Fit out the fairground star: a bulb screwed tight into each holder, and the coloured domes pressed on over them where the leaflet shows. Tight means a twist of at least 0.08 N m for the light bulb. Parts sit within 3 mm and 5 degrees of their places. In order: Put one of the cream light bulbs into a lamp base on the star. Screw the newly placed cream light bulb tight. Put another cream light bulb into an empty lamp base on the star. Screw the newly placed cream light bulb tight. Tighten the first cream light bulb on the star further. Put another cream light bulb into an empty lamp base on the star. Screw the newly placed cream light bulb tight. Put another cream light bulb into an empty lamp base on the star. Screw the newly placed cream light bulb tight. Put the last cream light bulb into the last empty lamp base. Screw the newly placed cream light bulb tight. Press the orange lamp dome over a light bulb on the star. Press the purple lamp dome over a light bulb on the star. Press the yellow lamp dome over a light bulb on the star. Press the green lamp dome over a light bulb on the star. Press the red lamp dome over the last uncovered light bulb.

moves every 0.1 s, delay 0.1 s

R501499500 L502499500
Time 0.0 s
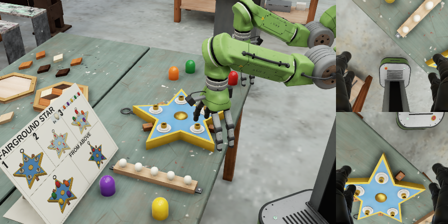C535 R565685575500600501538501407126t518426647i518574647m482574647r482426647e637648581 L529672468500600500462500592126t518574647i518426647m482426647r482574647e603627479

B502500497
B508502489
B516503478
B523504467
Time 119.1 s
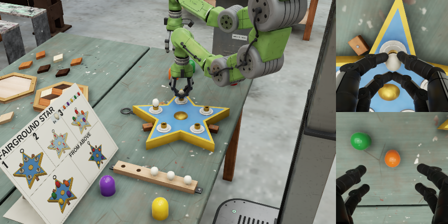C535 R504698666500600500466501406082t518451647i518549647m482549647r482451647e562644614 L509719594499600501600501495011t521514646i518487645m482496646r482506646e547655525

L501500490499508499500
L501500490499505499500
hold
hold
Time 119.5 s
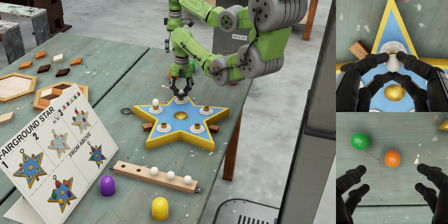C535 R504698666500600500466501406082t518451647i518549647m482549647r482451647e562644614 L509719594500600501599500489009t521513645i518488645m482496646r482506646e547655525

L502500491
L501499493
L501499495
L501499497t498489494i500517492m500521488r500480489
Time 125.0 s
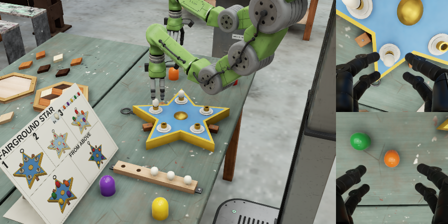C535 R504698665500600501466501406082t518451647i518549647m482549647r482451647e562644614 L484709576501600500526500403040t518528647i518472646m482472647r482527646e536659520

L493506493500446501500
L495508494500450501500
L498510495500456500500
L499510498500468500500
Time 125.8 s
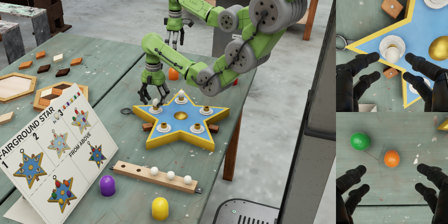C535 R504698665500600501466501406082t518451647i518549647m482549647r482451647e562644614 L481718574500600500594500465040t518528647i518472646m482472647r482527646e536660519

L501505498
L500503499
hold
L501500499
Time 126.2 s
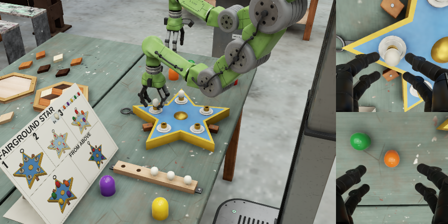C535 R504698665500600501466501406082t518451647i518549647m482549647r482451647e562644614 L481719574500600500594500465040t518528647i518472646m482472647r482527646e536660519

hold
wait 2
L501499498500495500500t500498500i500501500m500501500
L502499498500491500500t500495499i500506499m500506499r500495499
L501499498500494500500t500497500i500502500m500502500r500498500
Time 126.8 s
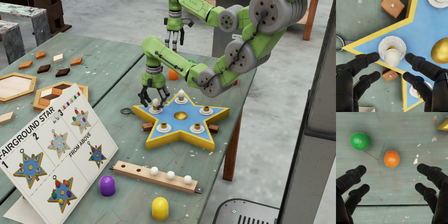C535 R504698665500600501466501406082t518451647i518549647m482549647r482451647e562644614 L481719574500600500595500470038t518527647i518473646m482473647r482527646e536660519

L501499498500498500500t500495500i500505500m500505500r500496500
Lt500496500i500504500m500504500r500497500
Lt500495500i500504500m500505500r500496500
Lt500495500i500504500m500505500r500496500
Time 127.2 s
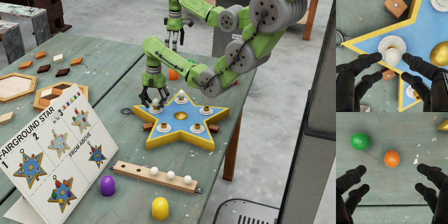C535 R504698665500600501466501406082t518451647i518549647m482549647r482451647e562644614 L482719574500600500596500473027t518522647i518478646m482478646r482523646e536660519

Lt500495500i500504500m500504500r500496500
Lt500498500i500504500m500505500r500496500
Lt500500499i500499500m500505500r500496500
Li500499500m500505500r500496500
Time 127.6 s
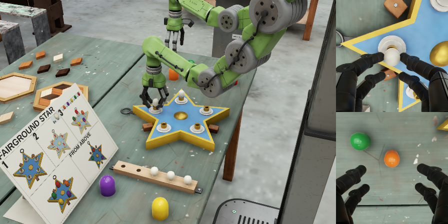C535 R504698665500600501466501406082t518451647i518549647m482549647r482451647e562644614 L482719574500600500596500473022t518519647i518480647m482483646r482519646e536660519

Lm500505500r500496501
L500499499500502500500m500505500r500496500
L500499499500504500500t500501500m500505500r500496500
L499499499500507500500m500505500r500495500
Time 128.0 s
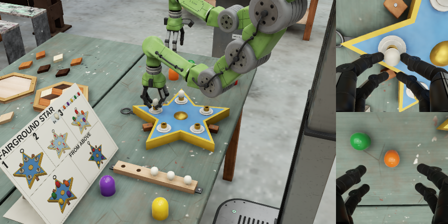C535 R504698665500600501466501406082t518451647i518549647m482549647r482451647e562644614 L481719574500600500596500471024t518520646i518479647m482489647r482514647e536660519

L499499499500511500500m500505500r500495500
L498499500500516500500m500505500r500495500
L498500500500520500500m500504500r500495500
L497500500500524500500r500495500
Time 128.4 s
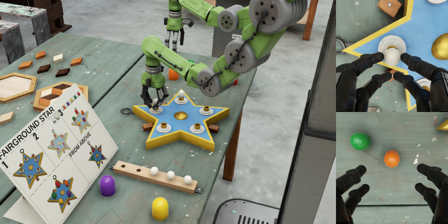C535 R504698665500600501466501406082t518451647i518549647m482549647r482451647e562644614 L480719574500600500588500453025t518521646i518479647m482494647r482509647e535659519

L497499501500527500500t500499500i500502499m500502499r500498499
L497499502501530500500t500494498i500510497m500510495r500491495
L498499503501531500500t500488496i500518494m500518491r500484491
L498499503500531500500t500486495i500520493m500520489r500481490
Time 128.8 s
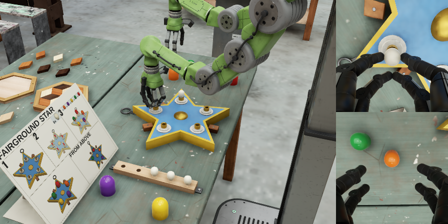C535 R504698665500600501466501406082t518451647i518549647m482549647r482451647e562644614 L479719576500600500561500421021t518519646i518481646m482495646r482507646e534658521

L499499503500531500500
L499499503500531500500m500519490
L500499504500531500500
L500499504500531500500
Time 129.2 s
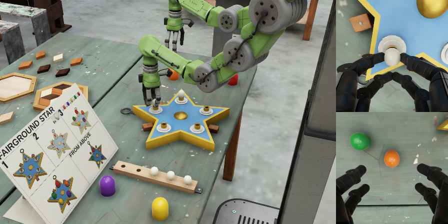C535 R504698665500600501466501406082t518451647i518549647m482549647r482451647e562644614 L478719578500600500518500402019t518518646i518482646m482496646r482507646e533657522

L501499504500531500500
L502499504500531500500
L502499503500531500500
L503499503501531500500
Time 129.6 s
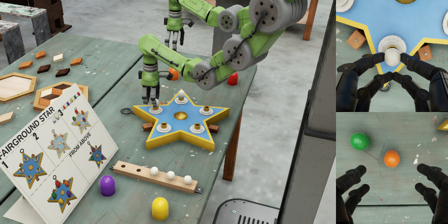C535 R504698665500600501466501406082t518451647i518549647m482549647r482451647e562644614 L479719580500600500471500404019t518518646i518483646m482496646r482507646e532656524

L503499503501531500500
L504499502500531500500
L504499502500531500500
L504499502500531500500
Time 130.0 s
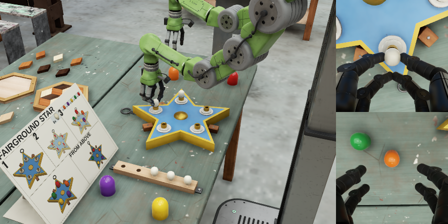C535 R504698665500600501466501406082t518451647i518549647m482549647r482451647e562644614 L480719582500600500430500429019t518518646i518483646m482496646r482507646e533655525

L505499501500531500500
L505499500500531500500
L505499500500531500500
L506499500500531500500
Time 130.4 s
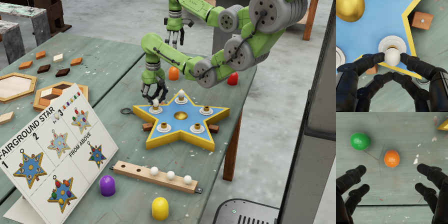C535 R504698665500600501466501406082t518451647i518549647m482549647r482451647e562644614 L482719583501600500403500474019t518518646i518482646m482496646r482507646e534655525

L506499499500531500500
L505499499501531500500
L505499498501531500500
L505499497500531500500
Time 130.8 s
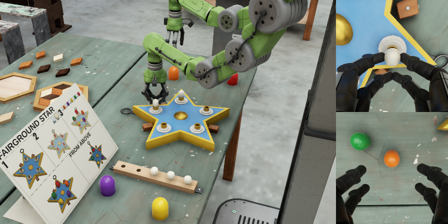C535 R504698665500600501466501406082t518451647i518549647m482549647r482451647e562644614 L484719583501600500402500521019t518518646i518483646m482496646r482507646e535656524

L505500497500531500500
L505499496500531500500
L504499496500531500500e502505498
L504500496500531500500
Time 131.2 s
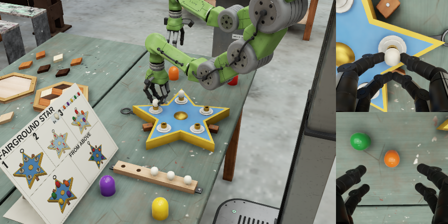C535 R504698665500600501466501406082t518451647i518549647m482549647r482451647e562645614 L486719582500600500419501559019t518518646i518483646m482496646r482507646e536657523

L504499495500531501500
L503499495500531500500
L503500494500531500500
L502499494500531500500
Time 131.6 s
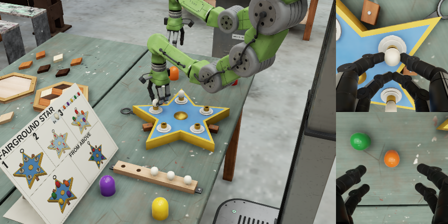C535 R504698665500600501466501406082t518451647i518549647m482549647r482451647e562645614 L488720580500600499460500592019t518518646i518483646m482496646r482507646e538658521

L502499494500531500500
L501499494500531500500
L500499494501532500500
L500499494501531500500
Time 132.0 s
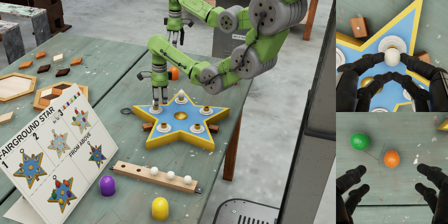C535 R504698665500600501466501406082t518451647i518549647m482549647r482451647e562645614 L488720578500600499501501600019t518518646i518482646m482496646r482507646e539659520

L500499494500529500500
L499500495500525500500
L499500496500521500500
L499499496500518500500
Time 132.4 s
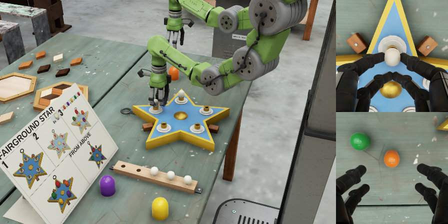C535 R504698665500600501466501406082t518451647i518549647m482549647r482451647e562645614 L487720576500600500541500591019t518518646i518483646m482496646r482507646e539659519

L499499497500514500500
L500499498500509500500
L500499498500505500500
L500499499500503500500
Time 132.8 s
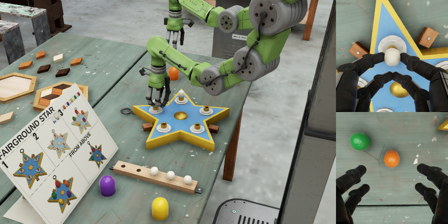C535 R504698665500600501466501406082t518451647i518549647m482549647r482451647e562645614 L487720575500600500557500582019t519518646i518483646m482496646r482507646e539658519

hold
hold
L500499499501502500500
L500499498501505500500
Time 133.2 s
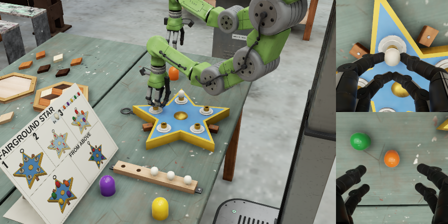C535 R504698665500600501466501406082t518451647i518549647m482549647r482451647e562645614 L487720575500600500558500581019t519518646i518483646m482496646r482507646e539658519

L499499498500510501500
L499499497500514501500
L499499497500516500500
L499499497500516500500
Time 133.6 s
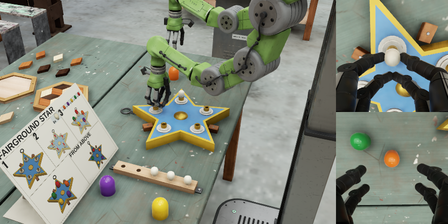C535 R504698665500600501466501406082t518451647i518549647m482549647r482451647e562645614 L486720575499600500571500571019t519518646i518483646m482496646r482507646e539658518

L499499497500516500500
L499499497500515500500i501519492
L499499497500511500500
L500499497500507500500
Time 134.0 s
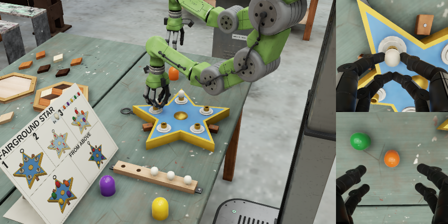C535 R504698665500600501466501406082t518451647i518549647m482549647r482451647e562645614 L485720574499600500585501553019t519518646i518483646m482496646r482507646e538658518

Li501518493
Li501518492
Li501518492
Li502518492
Lt499490497i501514495m500515493r500486494
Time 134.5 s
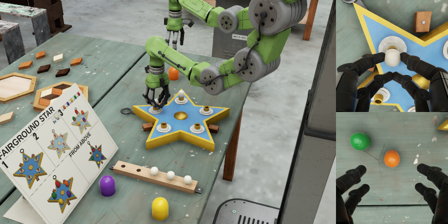C535 R504698665500600501466501406082t518451647i518549647m482549647r482451647e562645614 L485719574499600500587501550021t519519647i518482646m482496646r482508646e538658518

Lt500497499i500505499m500505498r500495498
Lt500501500i500499500m500499500r500501500
Lt500501500i500499500r500501500
Lt500501500i500498500m500498500r500502500
L501500499t500502500i500498500m500498500r500502500
Lt500506500i500494500m500493500r500507500
Lt499511500i500489500m500482500r500517500
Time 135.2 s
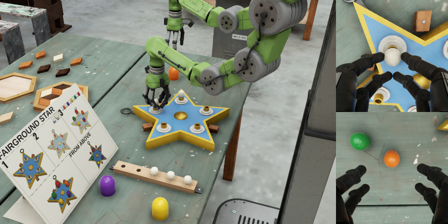C535 R504698665500600501466501406082t518451647i518549647m482549647r482451647e562645614 L485720574500600500587501550027t519523647i518479646m482492647r482511646e538658518

Lt499508500i500491500m500480500r500517500
Lt499503500i500495500
Lt500498500i500500501
Li500501500
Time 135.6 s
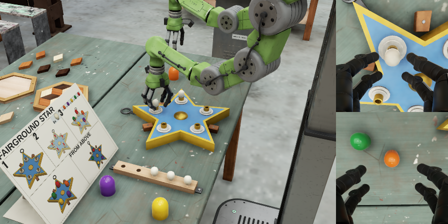C535 R504698665500600501466501406082t518451647i518549647m482549647r482451647e562645614 L485720574500600500587501550042t518530647i518471646m482474647r482527646e538658518

Lt500498500
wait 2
L500496499
L500492499
L501486498
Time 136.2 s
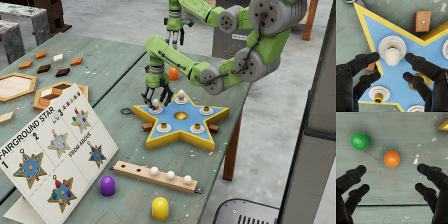C535 R504698665500600501466501406082t518451647i518549647m482549647r482451647e562645614 L485718574500600500587501550039t519528647i518472646m482473647r482528646e538657518

L501480497
L501475492500495500500
L500472486500487500500
L500478475500474499500
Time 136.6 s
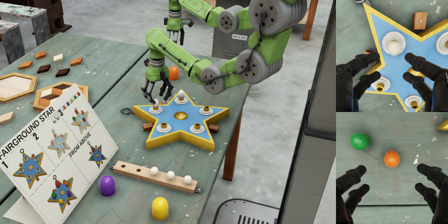C535 R504698665500600501466501406082t518451647i518549647m482549647r482451647e562645614 L485708571499600500582501557039t519528647i518472646m482473647r482528646e539656516

L500485465500463499500
L500491459500456500500
L500495457499452500500i500501500r500499500
L500498458499452499500
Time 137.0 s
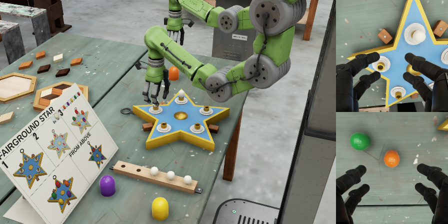C535 R504698665500600501466501406082t518451647i518549647m482549647r482451647e562645614 L485703555499600501532500595039t519528647i518472646m482473647r482528646e543660507

L500499458499452499500t500498500m500501500
L500500458499451499500t500496499i500505499m500506499r500495499
L500500458499451500500t500498500i500502500m500502500r500498500
L500500457499452500500t500496499i500506499m500506499r500494499
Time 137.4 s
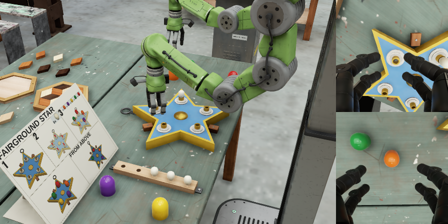C535 R504698665500600501466501406082t518451647i518549647m482549647r482451647e562645614 L485703535500600500452500588033t519525646i518475646m482476646r482524646e548663499

L500500457499452500500t500499501i500500501m500500501r500500501
L500501457499452499500t500497499i500505499m500505499r500496499e510502487
L501502458499452499500t500501500i500499500m500499500r500501500
L500501458499452500500t500499500e510499489
